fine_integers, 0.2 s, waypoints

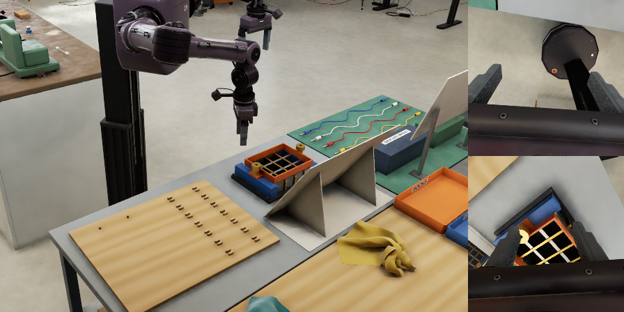R 417 -209 176, 0 0 -100, -39 92 0, 66. L 386 48 378, 0 1 -100, -51 -86 -1, 110. Base. Camera 722 -1591 962, -20 83 -52, 97 26 5
41726,-20854,17581,-6263,30736,-3,6595,38611,4812,37817,-30241,8280,9,11000,0,0,0

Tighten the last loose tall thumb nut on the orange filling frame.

done
